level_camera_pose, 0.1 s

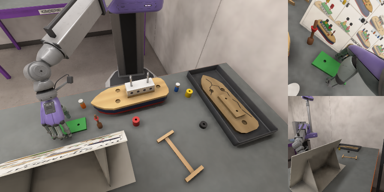R -299 551 279, 5 100 1, 30 0 -95, 75, tips 15 3 122, 21 92 122, 4 92 122, -13 93 120, -28 93 103. Base. Camera 574, 1 79 62, 100 -1 0
R425638320505600501530500405075t500500500i500500500m500500500r500500500l500500500 B500500500

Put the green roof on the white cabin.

R425639320505600502531500405075
